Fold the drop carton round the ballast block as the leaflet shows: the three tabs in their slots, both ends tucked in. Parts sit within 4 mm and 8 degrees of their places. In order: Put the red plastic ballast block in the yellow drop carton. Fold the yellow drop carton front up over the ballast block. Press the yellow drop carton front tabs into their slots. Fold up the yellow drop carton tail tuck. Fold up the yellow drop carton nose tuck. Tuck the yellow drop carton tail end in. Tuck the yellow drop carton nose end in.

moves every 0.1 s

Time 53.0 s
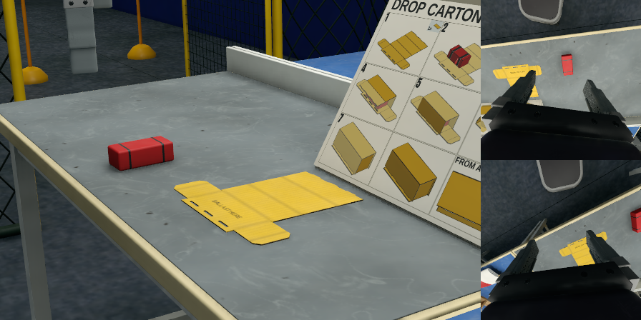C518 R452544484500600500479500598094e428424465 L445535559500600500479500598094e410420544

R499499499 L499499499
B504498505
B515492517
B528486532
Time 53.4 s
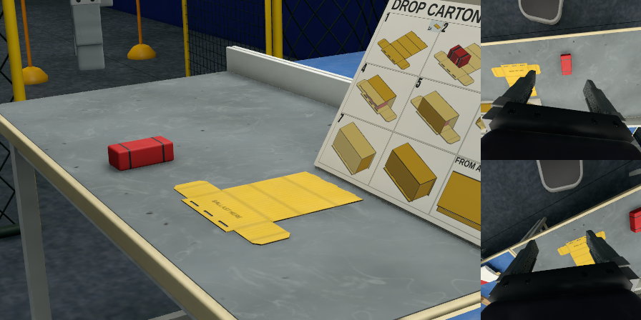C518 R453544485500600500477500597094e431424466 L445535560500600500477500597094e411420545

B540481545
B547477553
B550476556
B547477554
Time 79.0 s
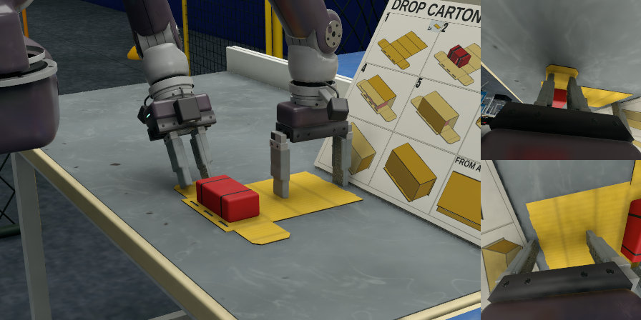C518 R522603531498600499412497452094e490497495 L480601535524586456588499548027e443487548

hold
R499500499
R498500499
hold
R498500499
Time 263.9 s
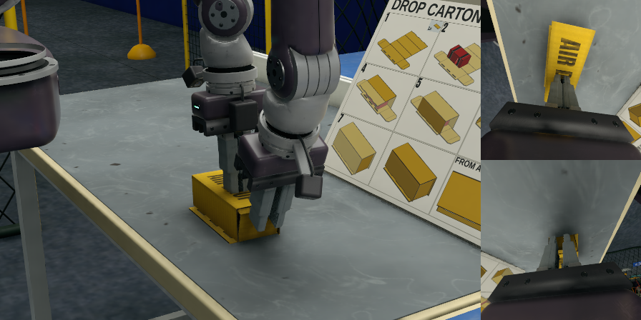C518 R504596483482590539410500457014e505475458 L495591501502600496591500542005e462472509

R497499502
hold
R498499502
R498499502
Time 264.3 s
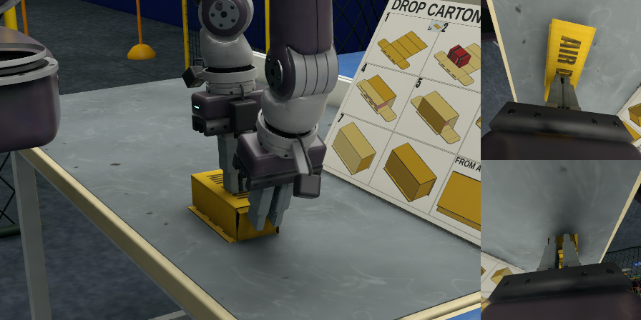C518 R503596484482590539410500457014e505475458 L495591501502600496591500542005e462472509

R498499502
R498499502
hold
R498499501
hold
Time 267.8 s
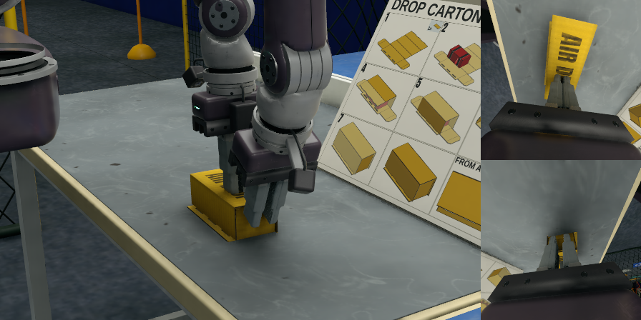C518 R502595486482591538410500457014e504474461 L495591501502600497591500542005e462472509

R498499503
R498500504
hold
R498499503
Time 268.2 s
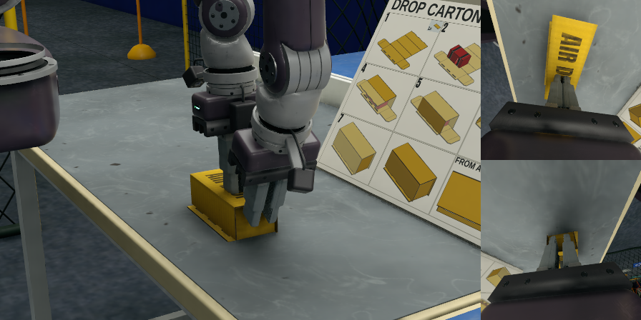C518 R502596487482591538410500457014e504474462 L495591501502600497591500542005e462472509

hold
hold
hold
R498500501
hold
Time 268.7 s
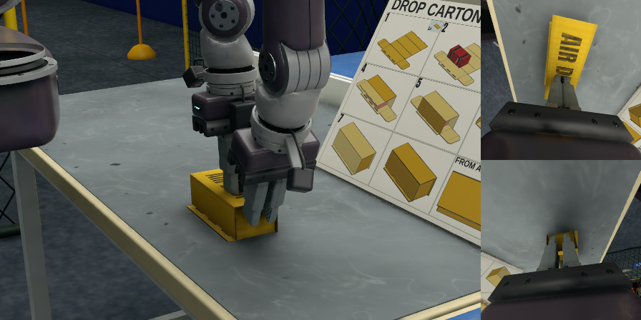C518 R502596487482591538410500457014e503474462 L495591501502600497591500542005e462472509

R498500502
R498500502
R498501502501500500500
hold
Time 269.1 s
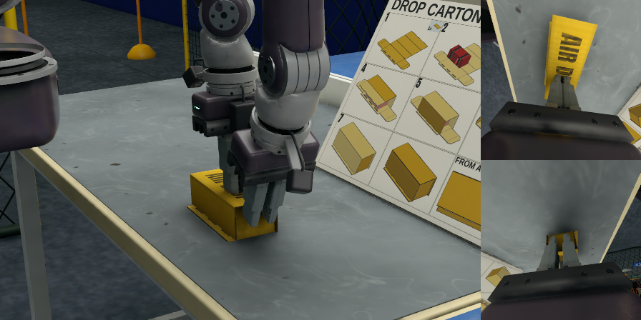C518 R502596487482591538409500458014e504475462 L495591501502600497591500542005e462472509

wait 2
L499501500
R499499499 L498498501
R501499496 L498493502
R502498494 L498490502
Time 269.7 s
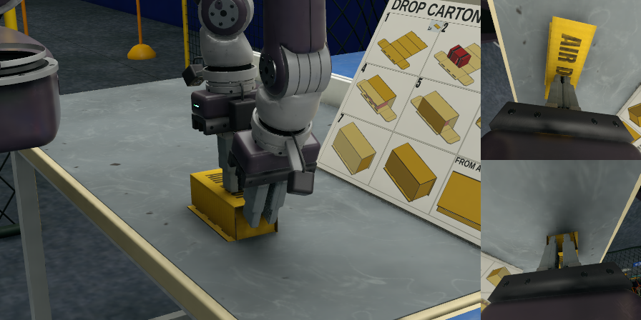C518 R502596487482590539409500457014e504475461 L495590501502600497591500542005e462471509

R501498494500500500503 L497491504500500500514
R501497494 L493493511498500499500
R502497495499500500508 L490494520496499498528
R502496495 L486495530494499498500
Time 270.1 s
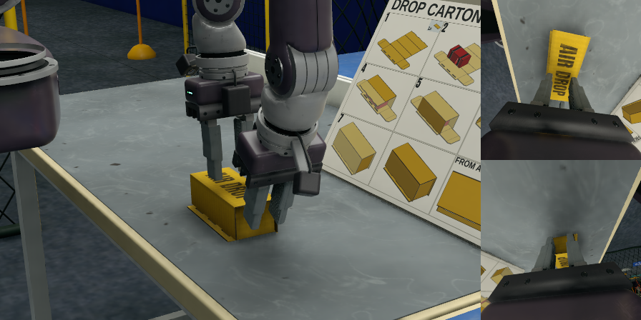C518 R504595484482591538409500458025e505474458 L493587506503600494591500542047e460467514

R501496495499500499512 L482496538492500497523
R501495496 L481496538492500496500
R500494496499500499516 L482496534492500496511
R500493495498500499500 L485498528493500497500
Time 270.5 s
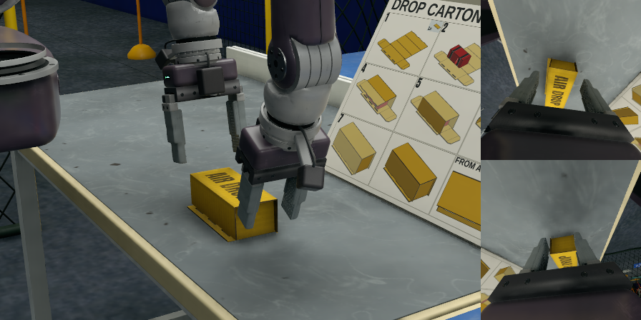C518 R505593482483591537409500458053e504472457 L485585522509598481590500543081e454464529

R501493495498500499519 L489500523494500498509
R501494495498500500500 L491502520495501498500
R502494494498500500522 L492503518495501498504
R502493494498500499500 L493504516495500498500
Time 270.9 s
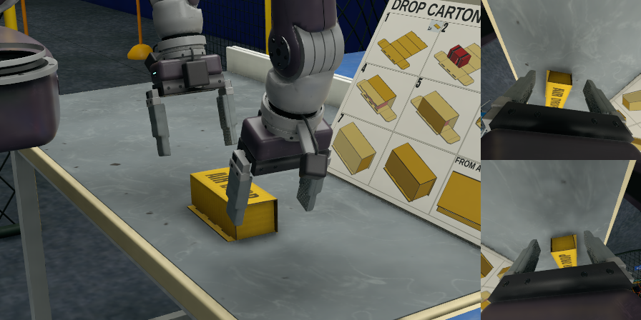C518 R506590479483592535409500458094e503469456 L481586531512595472591500542094e449467539

R501492495498500499500 L493504513496500498500
L495502507498500498500
hold
hold
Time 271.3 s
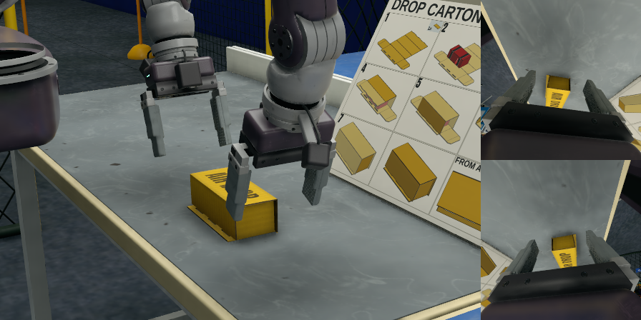C518 R506588478484593533409500458094e502467455 L479588535515594469591500542094e448468544

hold
R499499500
R499498499499500499500 L498499501
R499495495 L496495503501500501500
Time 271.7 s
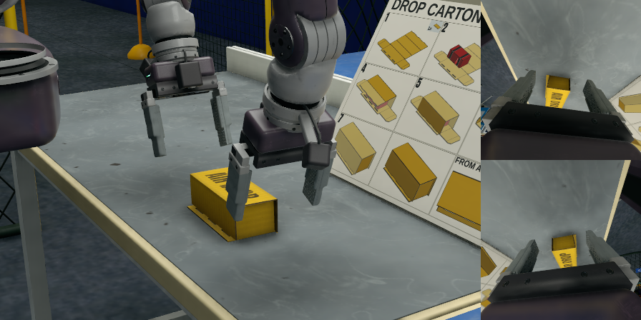C518 R506588478485593532409500458094e502466455 L479587535515594469591500542094e448468544

R500492489498500499500 L494491506
R500489485497500499500 L493488508502500501500
R501486483497500499500 L492487509503500501500
R502485481497500498500 L490485510503500501500
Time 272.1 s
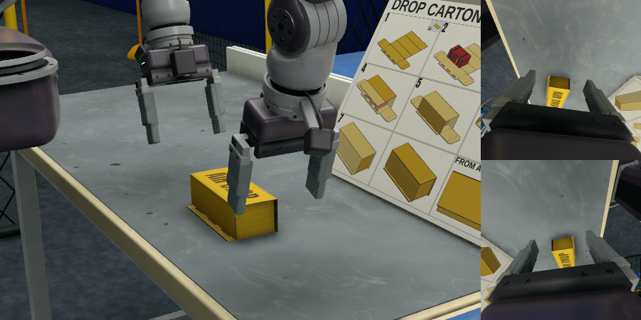C518 R507584472486595529409500458094e500461451 L477583538513595472590500543094e445464544

R502484480496500498500 L489484511503500502500
R502483480495500499500 L489484511504500502500
R503483479495500499500 L490484512504500502500
R503484480496500498500 L491485512503500502500
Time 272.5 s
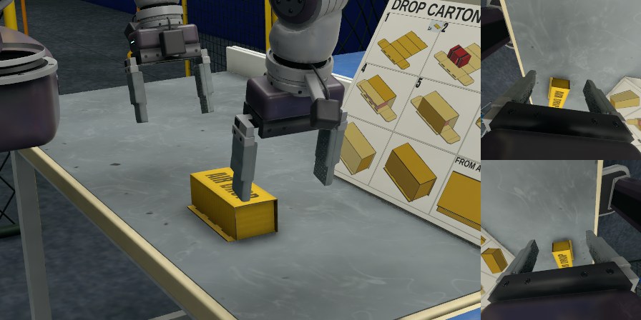C518 R509577463489597524409500458094e495454446 L472576543511597477590500543094e440456544

R503485482497500498500 L492487511503500502500
R502487484497500499500 L493489509503500501500
R501490487497500500500 L494490507502500501500
R500494493498500500500 L496494504
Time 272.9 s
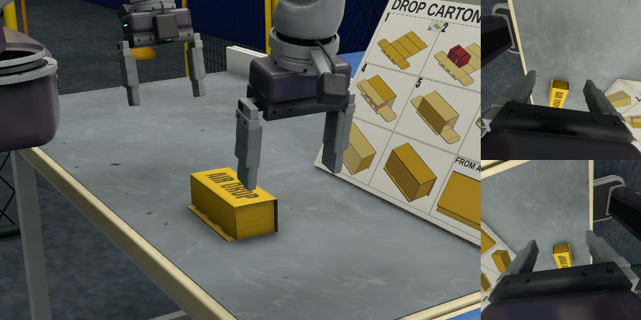C518 R510571456491598520409500458094e491450442 L469571547510598480590500543094e437452544

hold
hold
R499500500
hold
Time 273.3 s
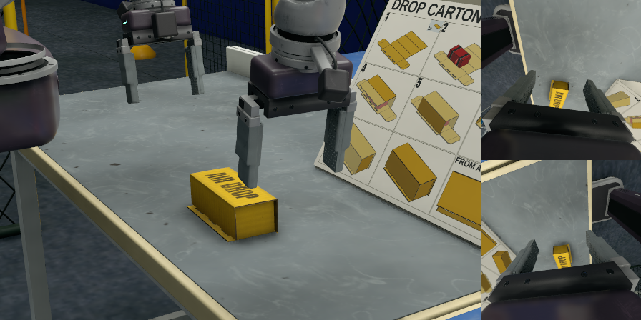C518 R511571456491598519409500458094e491449442 L469570547509598480590500543094e436452544

hold
R499499499 L499499499
L499499499
hold
hold
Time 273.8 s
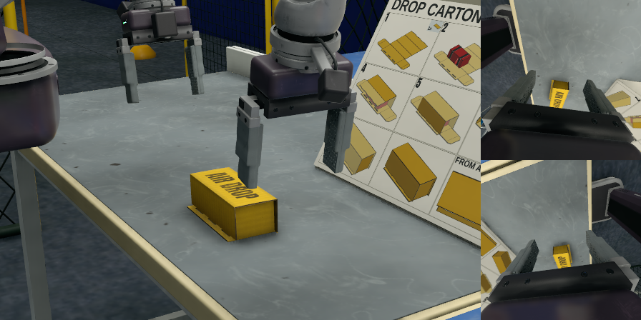C518 R511571455491598519409500458094e491449442 L469570547509598480590500543094e436452544

hold
hold
hold
hold
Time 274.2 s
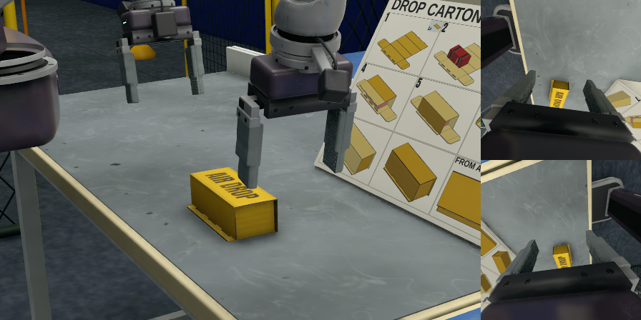C518 R511571455491598519409500458094e491449442 L469570547509598480590500543094e436452544

hold
hold
hold
hold
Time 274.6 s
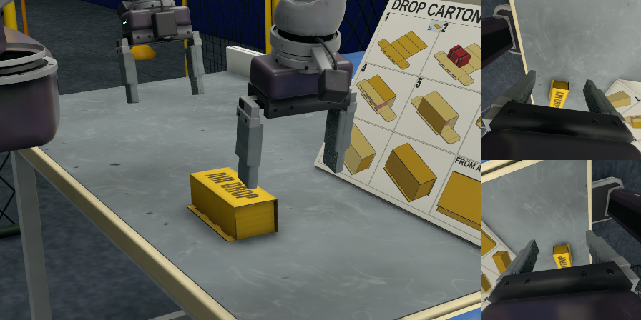C518 R511571455491598519409500458094e491449442 L469570547509598480590500543094e436452544

done
